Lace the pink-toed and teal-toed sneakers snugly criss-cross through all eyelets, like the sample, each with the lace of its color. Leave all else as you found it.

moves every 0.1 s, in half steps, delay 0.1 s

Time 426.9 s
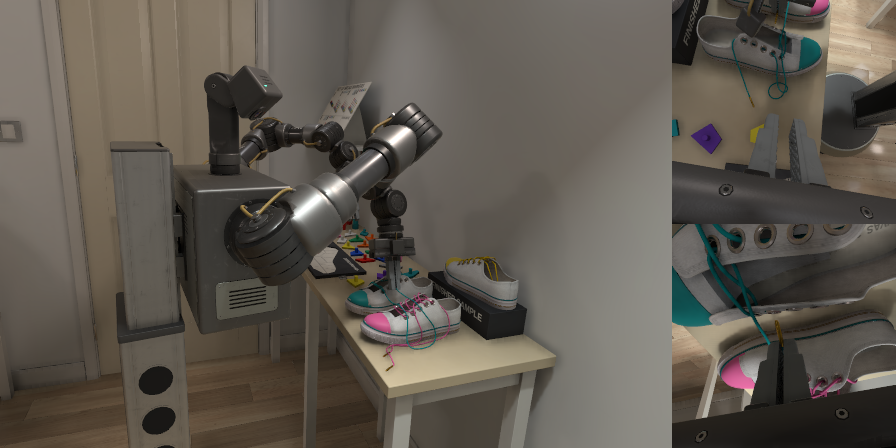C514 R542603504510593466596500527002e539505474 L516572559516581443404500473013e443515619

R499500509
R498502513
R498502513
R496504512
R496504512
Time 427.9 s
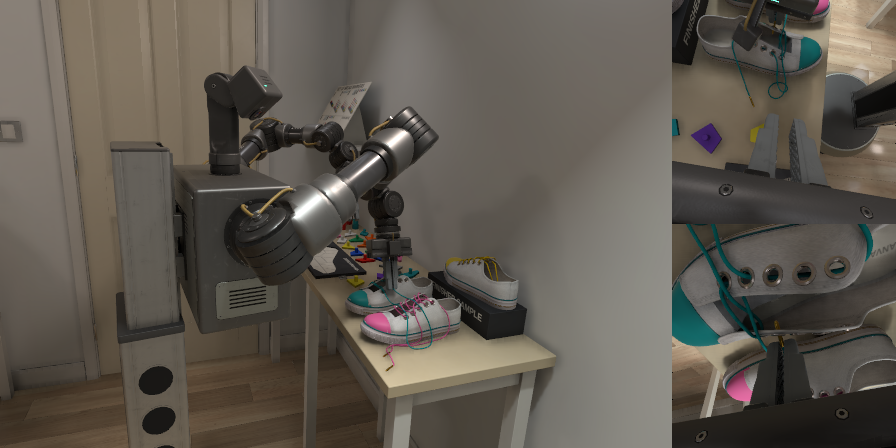C514 R541605509510595471596498526003e538507477 L516572560516581443404500473013e443515619

R500506500546498499509 L502500495
R499504504546498499500 L505506490502500499500
R498502505544496500500 L512516479503498497500
R498502505544494500500 L523530456509498495500
R499502503544494500500 L532544434515498493500
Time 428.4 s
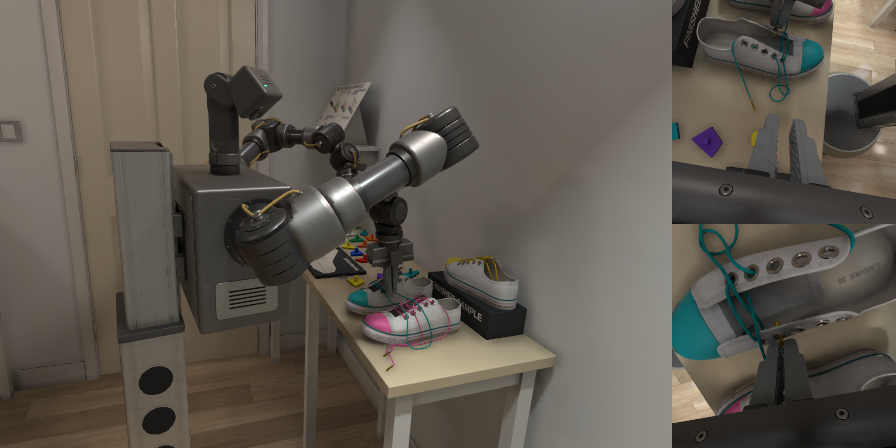C514 R541606510511599509596487526003e552506456 L518574557517581445404502473013e444515618

R501502502544492500500 L539552417518500492500e579494467
R501502502543492502500 L544556411518498490500e588492455
R501502502542492505500 L545558409518498490500
R499502504541492509500e543562403 L545560409518498490500
R499504504542490511500 L542558412518498492500
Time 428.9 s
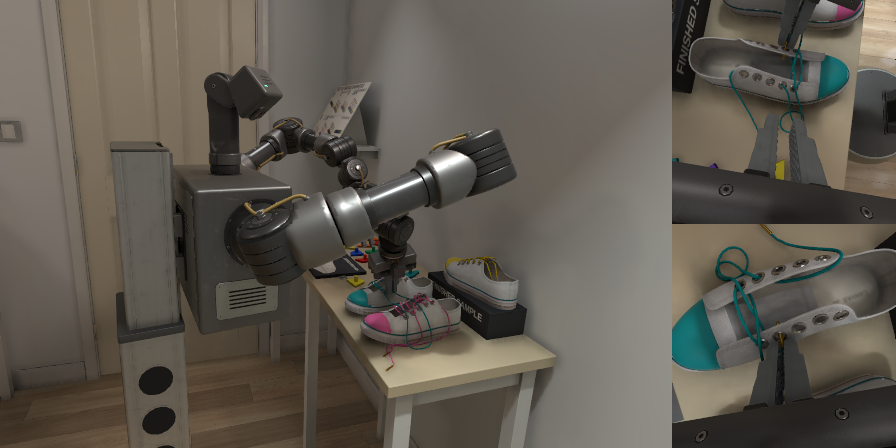C514 R541607510508590544594479525003e563515436 L528587537524587457405512473013e463514610

R499502503539490510500 L538552419518498492500
R500502500526494508500 L528538440513498494500
L519524462507500496500
R499500503500500500500 L507510485503500497500
hold
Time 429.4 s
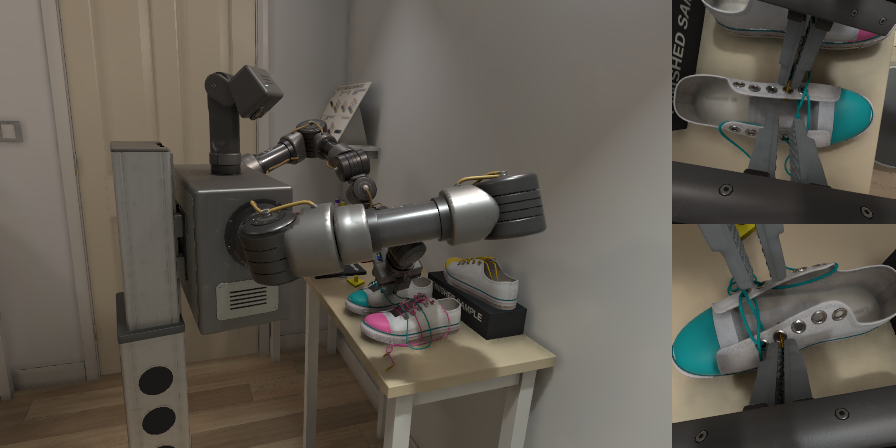C514 R541607511500578563594479526003e570529417 L535597521528590467406520474013e483515595

hold
hold
hold
L499500503
L504510499
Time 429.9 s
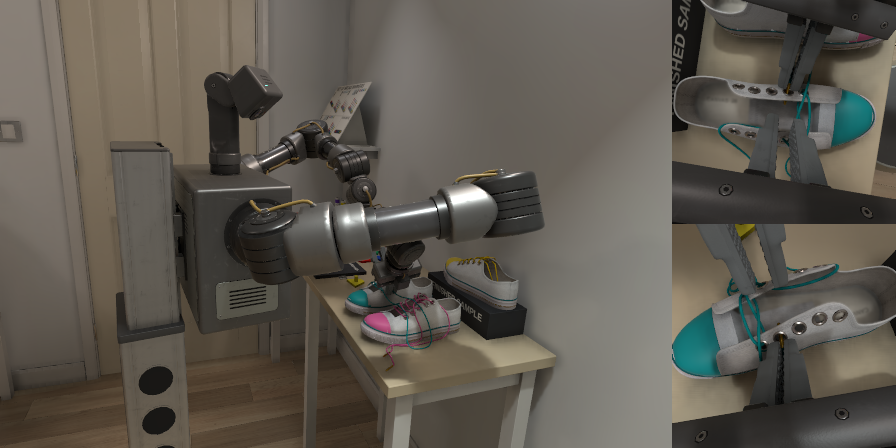C514 R541607511500578562594479526003e570529418 L535597521529590467406521474013e484515594

L509530490500502500500
L515546482
L515548482e526530485
L512538485e521522487
L508526491e514516491
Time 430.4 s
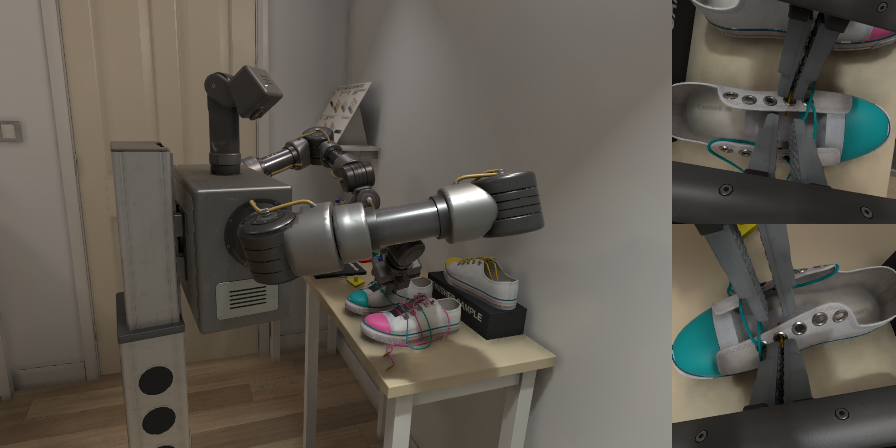C514 R540607511500578562594479526003e570529418 L538605518528590467405521475013e488520592

R500500500 L504516494e509512495
L503508497e504506499
Le502502499
hold
L500500500500500500488
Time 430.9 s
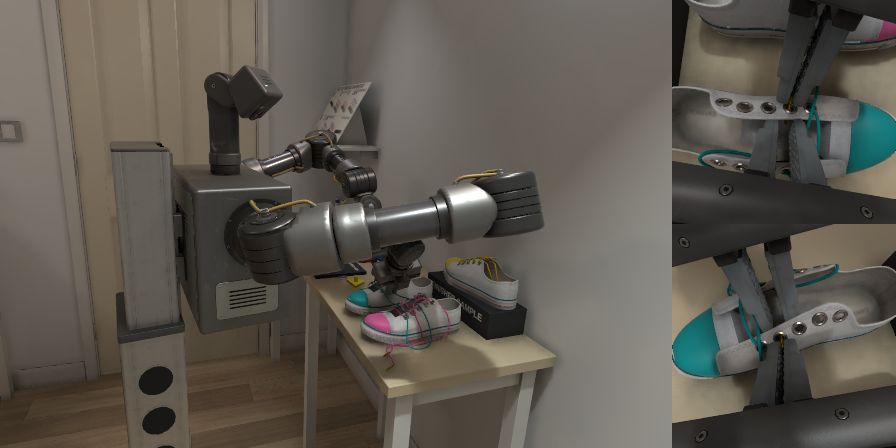C514 R541607511500578562594479526003e570529418 L539608517529590467405521475013e490523590

hold
hold
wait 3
R500500500500500500510 L500500500500500500509
R500500500500500500509
hold
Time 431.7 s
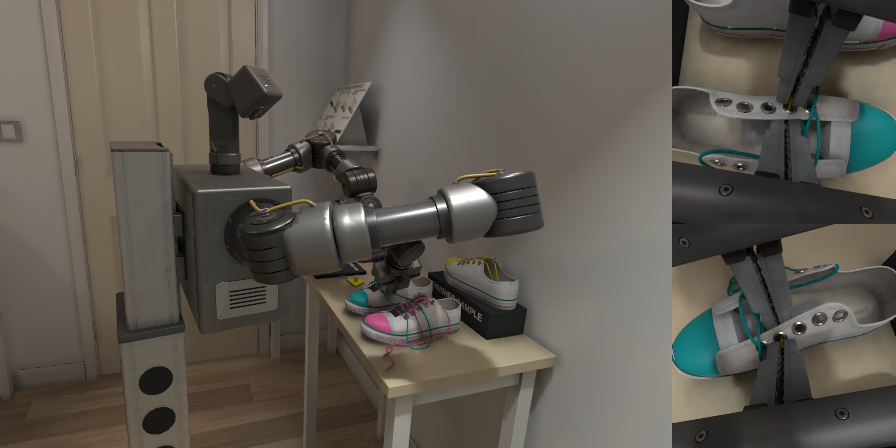C514 R541607511500578562594479526003e570529418 L539608517529590467405521475003e490523590

hold
R499496498
R499490492
R502476482 L499504503504496505500
R511458471 L496510506511490513500
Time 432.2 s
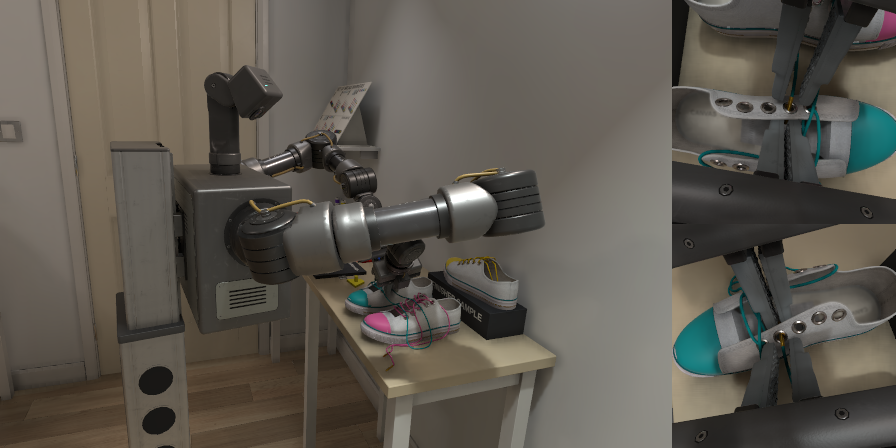C514 R541606510500578562594479526012e570528417 L539608517528590467405521475003e490523590

R523440461 L494514508521484525509
R535426454e476450424 L492514509532480533500
R537430460e475456428 L493510511538480536500
R530446469e479468446 L489506512538482536500
R518468483 L491504511529486528500
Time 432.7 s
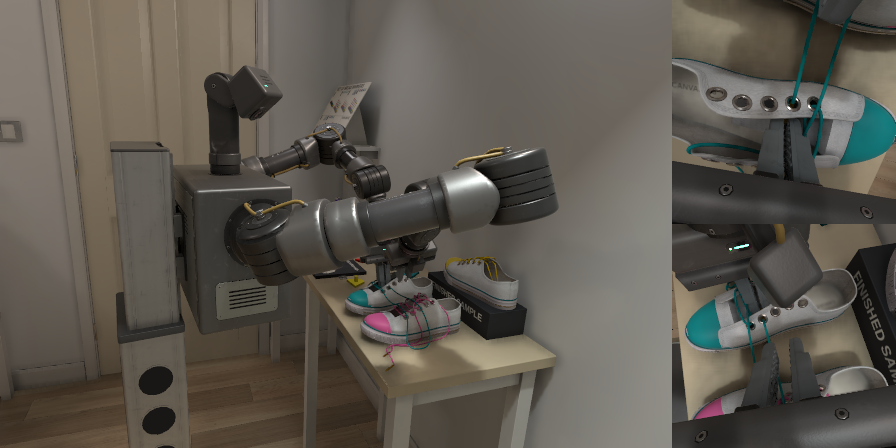C514 R547591501501578562594479526012e566519403 L537611520509599490407505464004e497518575

L494502508
hold
hold
hold
hold
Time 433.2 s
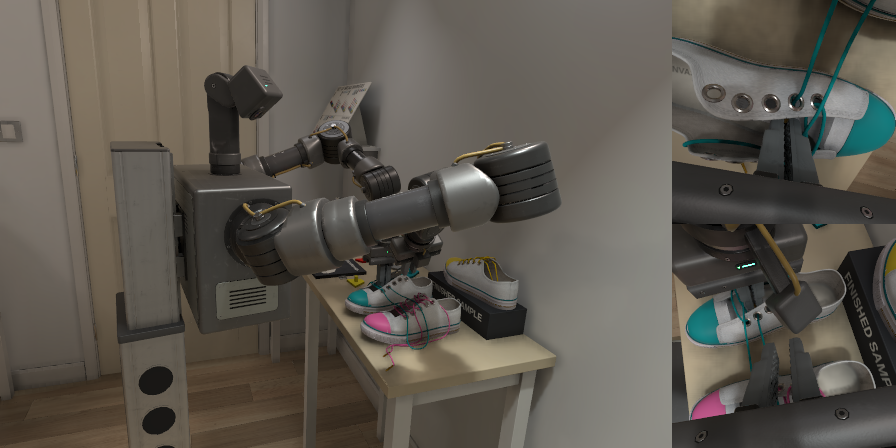C514 R549589500500578562594479526012e564517399 L536611521500600500408500460004e501516565

hold
hold
hold
R504488488498496505500 L500500500500500500490
R510474473495492510500 L501500502503500501500
R517452452489486518500 L506496506515502506500
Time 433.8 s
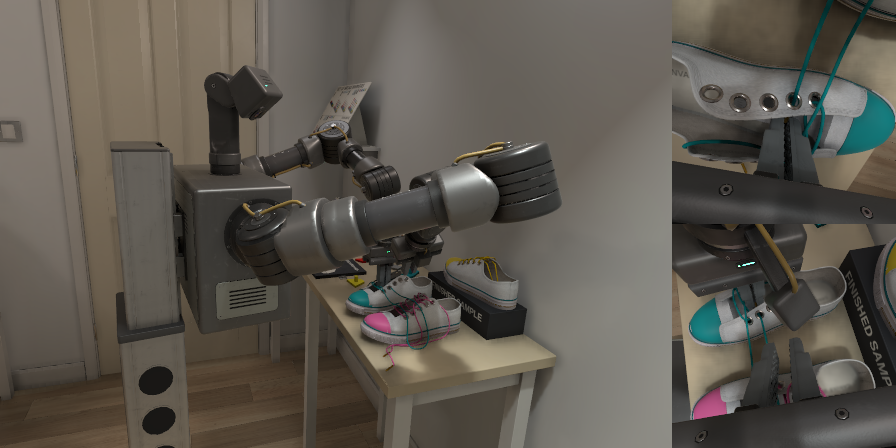C514 R549587498498579561594481527012e564517398 L537611521500600500408500460003e501516565

R522440435488482525500 L515490512527506510500
R520444440488484525500 L525486517532510512500
R514460455491488518500 L534486518527514512500
R507478478 L540492518517512507500
L543498519507508502500
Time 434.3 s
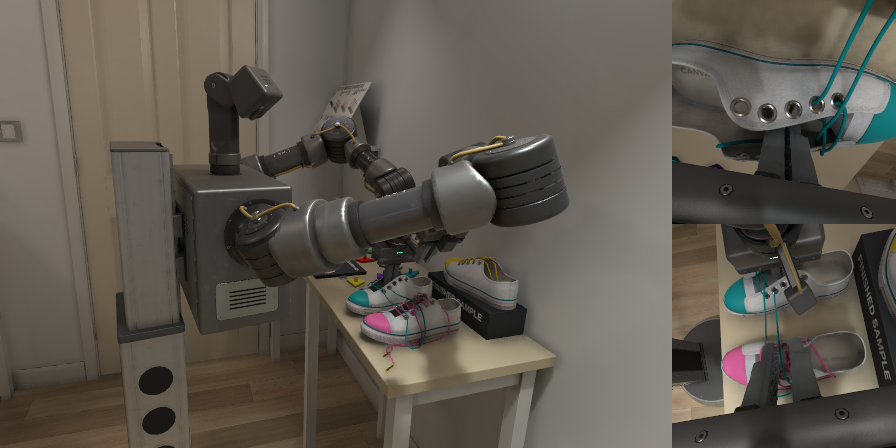C514 R553576486478582553592499539012e559515386 L542609524493598519405499467003e504513549

L544502519502498499500
L546502516501490497500
R500502500501500502500 L549498515501486496500e507514477
L549492515496490489500e501500496
R498500501 L545476521490500472500e481474557
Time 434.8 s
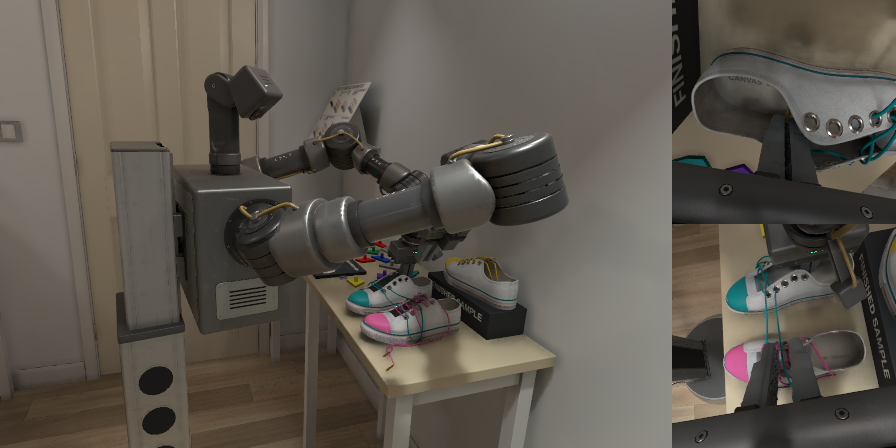C514 R553576486477582553592500539012e559514386 L553609528493598521407501463003e507516542

L535462528484510453500
R497498503 L524462545486516446500
L514476559494516451500
L498502568506512473500
L484526571515508493500
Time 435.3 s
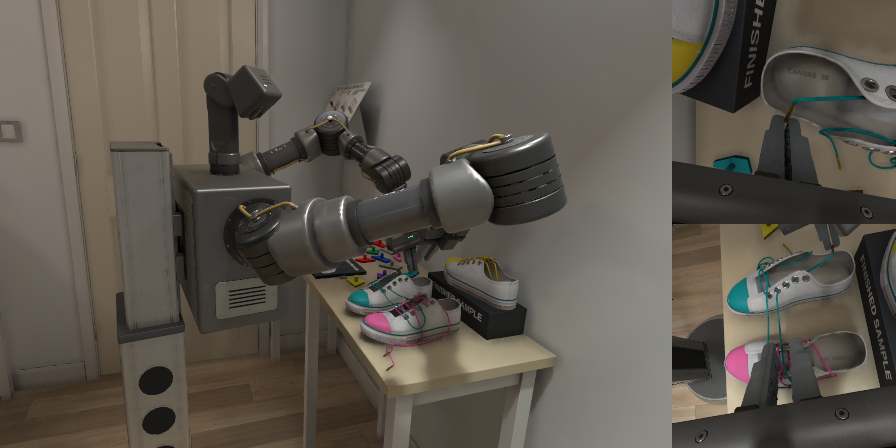C514 R553575486477582553592500539012e559514386 L560602538529595512410531470003e499509563

L471552569520502510500
L459564565522494522500e518526485
L443550562520482533500e521520470
L430522562519470542500
L419502561520464546500
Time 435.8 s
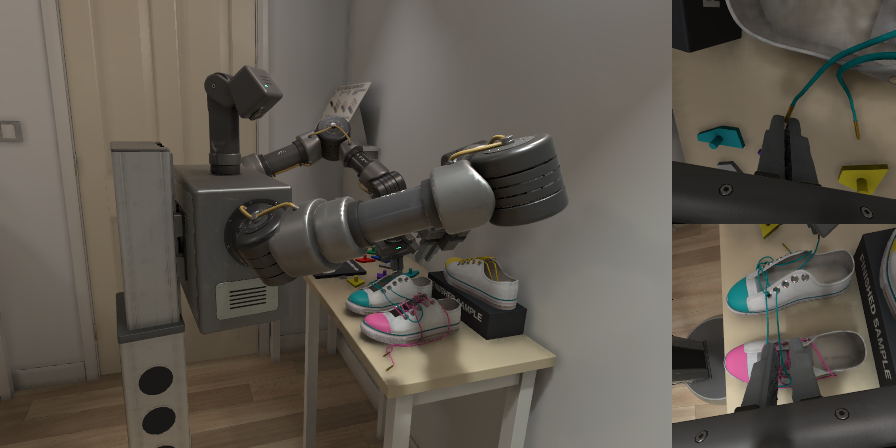C514 R553576486477582553592500539012e559515386 L550614554514595528407522470003e499513567

L419500555519464544500
L437508538514468535500
L462518513506476523500
L493530485494488508500
L511538471489496498500
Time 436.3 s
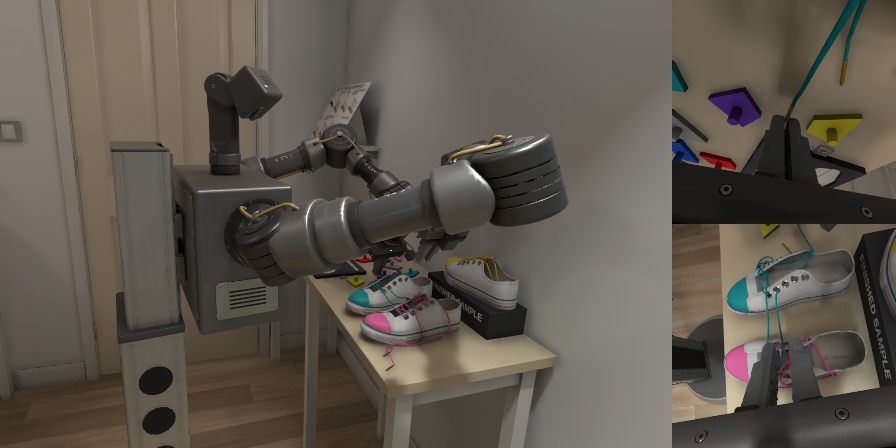C514 R553576486477582553592500539012e559515386 L536616563479591536414500449003e504518560

L514536474487500492500
L508528487491500492510
hold
L499506498497500499500
hold
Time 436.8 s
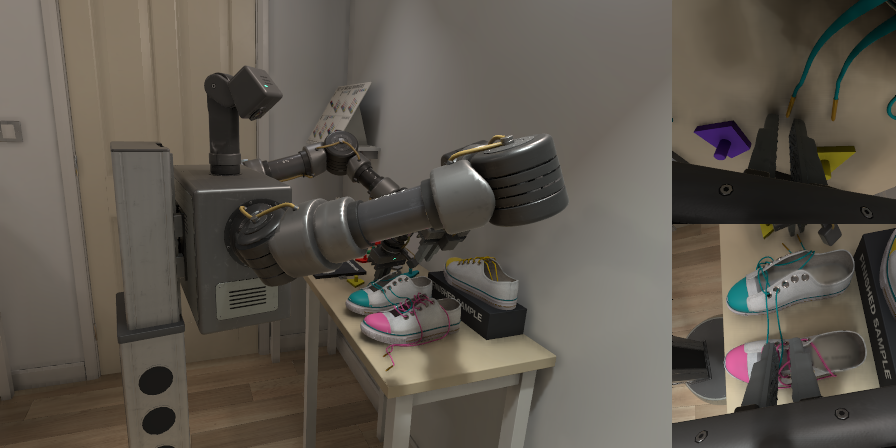C514 R553576486477582553592500539012e559515386 L538622559483594529414500448013e505523562

R499500503 L500498500
R496504518495498498500 L500486500
R490508539491494492500e508470561 L499468503
R482514576483490489500 L493438504490506497500
R473520606476488485500 L485410507480512492500e447420554
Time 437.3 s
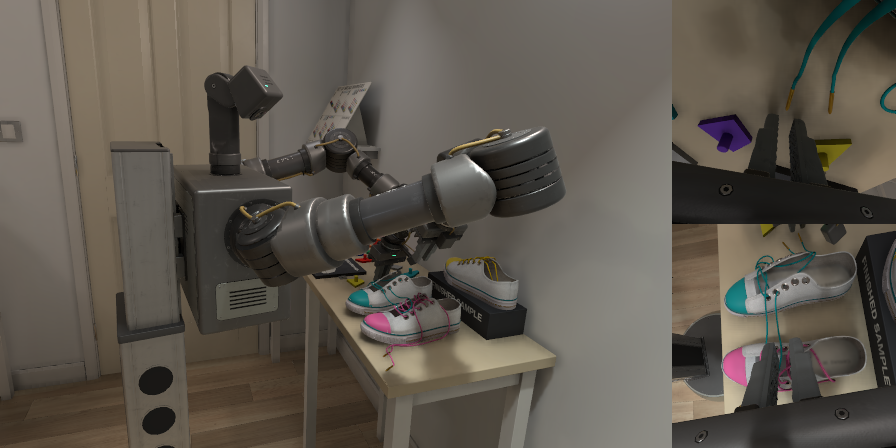C514 R552577490478584549591499542012e560512391 L538619559483594529414500449013e504521563

R466526630471484482500 L476388510466522486500
R465526639470482481500 L465378514455528479500
R466526636471482482500 L450374521447524476500
R467530627471484484500e434478702 L437376526444516473500e328458652
R470542612473484484500 L428384531442506473500e317488645
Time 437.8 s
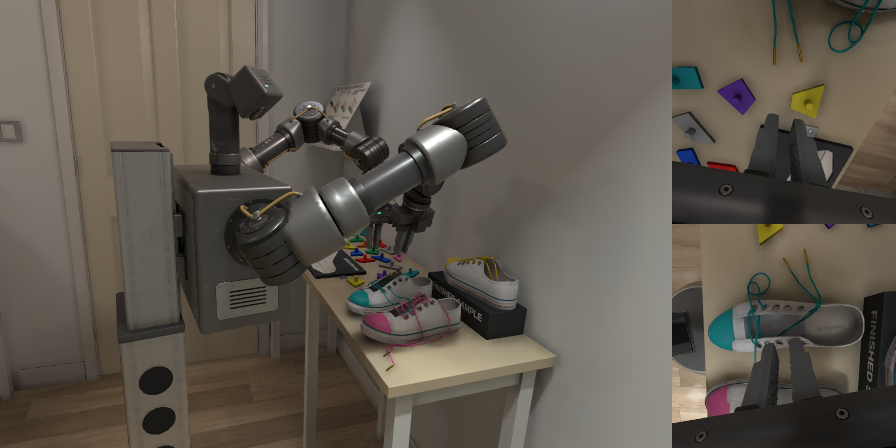C514 R545583521485596525584499554012e557502436 L530591562500600499406499465013e481502587

R477556592478482484500 L421388535441498476500e312514630
R483578567482482485500 L419396536442492480500e318538611
R490596546485482486500 L425402534445492481500e335550586
R492602532487482487500 L443424524455494486500e376546557
R494596525488482489500 L462448517470496491500
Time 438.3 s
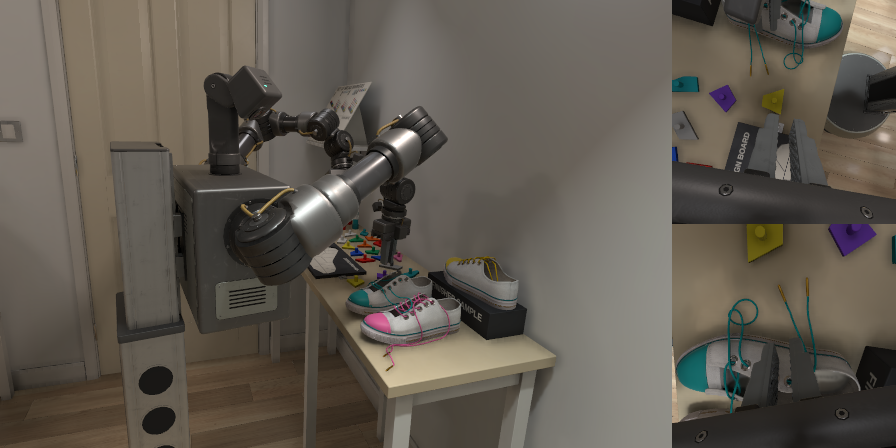C514 R540600540495600506575500566012e542507473 L512566570520587455408502462013e439505615

R494574521490486491500e475554557 L481476506484498497500
R498548513494490494500e487546536 L494490502
R500522506e497528516
hold
hold
